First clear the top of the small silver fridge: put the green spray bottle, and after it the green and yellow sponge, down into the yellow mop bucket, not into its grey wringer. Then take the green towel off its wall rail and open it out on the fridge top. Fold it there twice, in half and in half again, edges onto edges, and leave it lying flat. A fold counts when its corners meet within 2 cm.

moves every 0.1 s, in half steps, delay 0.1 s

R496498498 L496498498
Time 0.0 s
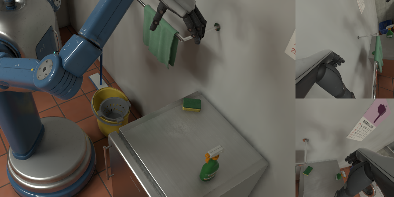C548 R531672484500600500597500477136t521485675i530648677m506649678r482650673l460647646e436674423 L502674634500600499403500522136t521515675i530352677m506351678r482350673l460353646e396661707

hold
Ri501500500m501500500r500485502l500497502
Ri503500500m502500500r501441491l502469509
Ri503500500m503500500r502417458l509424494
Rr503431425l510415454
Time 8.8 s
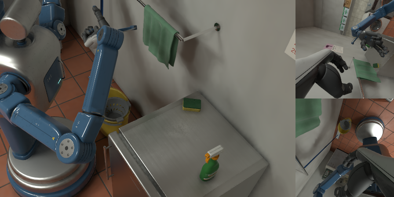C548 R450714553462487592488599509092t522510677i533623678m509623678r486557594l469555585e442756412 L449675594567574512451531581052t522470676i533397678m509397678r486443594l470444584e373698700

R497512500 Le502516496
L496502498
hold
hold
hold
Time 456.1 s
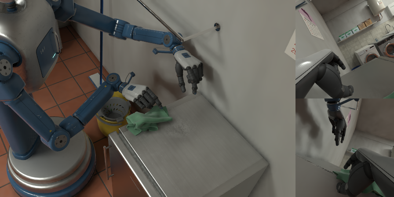C548 R525827523572555456535418454038t521526676i521607678m509562605r486557594l470556585e397836478 L561783516517578440457561566044t521479677i522388678m509438606r486443594l470445584e469794647

R498476497
R497476500
R497474500
R497480500
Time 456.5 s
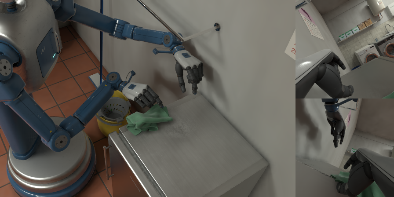C548 R526823522572555456535418454038t521526676i521607678m509562605r486557594l470556585e398835478 L561783516517578440457561566044t521479677i522388678m509438606r486443594l470445584e469794647

R497488500
hold
hold
hold
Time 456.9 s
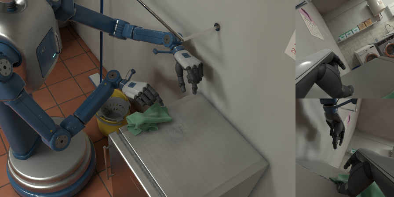C548 R526820522572554456535418454038t521526676i521607678m509562605r486557594l470556585e398835478 L561783516517578440457561566044t521479677i522388678m509438606r486443594l470445584e469794647

R497500500t500504500i500496500
R496502501t500505500i500494500
R496502501t500505500
R496502501t500504500i500494500
R496502501t500504500i500494500
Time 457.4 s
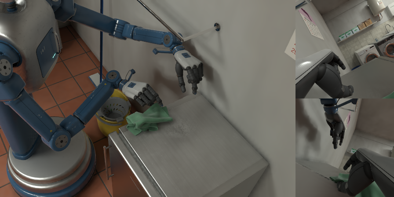C548 R525820522572554456535418454031t522530677i521603678m509562605r486557594l470556585e398835478 L561783516517578440457561566044t521479677i522388678m509438606r486443594l470445584e469794647

R496502501t500504500i500494500
R496502501t500504500i500494500
R496502501t500504500i500494500
R497502502t500504500i500494500
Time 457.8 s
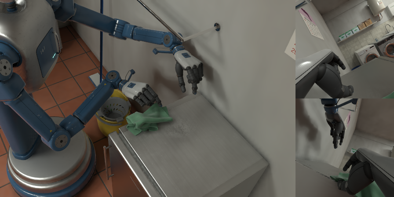C548 R525821523572554456535418454022t522535677i522595678m509562605r486557594l470556585e398835478 L561783516517578440457561566044t521479677i522388678m509438606r486443594l470445584e469794647

R497502502t500504500i500494500
R496502501t500504500i501493500
R496502501t500504500i501493500
R496502501t500505500i501493500e506496498
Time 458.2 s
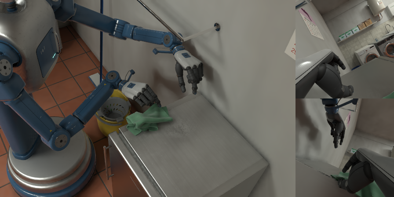C548 R524822523572554456535418454013t522540677i522587679m509562605r486557594l470556585e397836479 L561783516517578440457561566044t521479677i522388678m509438606r486443594l470445584e469794647

R496502501t499505500i500494500
R496500501t499505500i500494500
R497502502t500505500i501493500
R497502502t500505500i501493500
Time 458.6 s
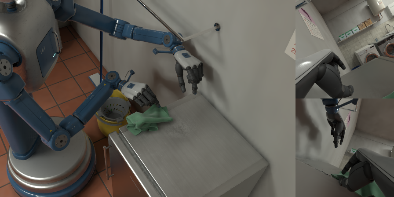C548 R524823524572554456535418454003t521546677i523579679m509562605r486557594l470556585e397835478 L561783516517578440457561566044t521479677i522388678m509438606r486443594l470445584e469794647

R496502501t500505500i501493499
R494502502t500505500i501494498
R496502501t500506500
R497502502t500507500
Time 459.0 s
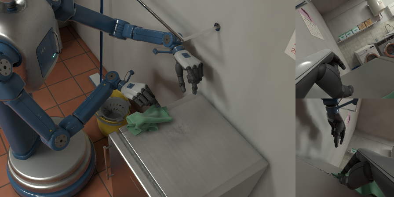C548 R524824525572554456535418455000t521550677i524573678m509562605r486557594l470556585e397836479 L561783516517578440457561566044t521479677i522388678m509438606r486443594l470445584e469794647

R496502501t500503499i500499500
Rt501513496i502487496m500500498r500500498l500500498
Rt502523491i504476491m500499495r500500496l501500496
Rt503531488i505470487r500500496
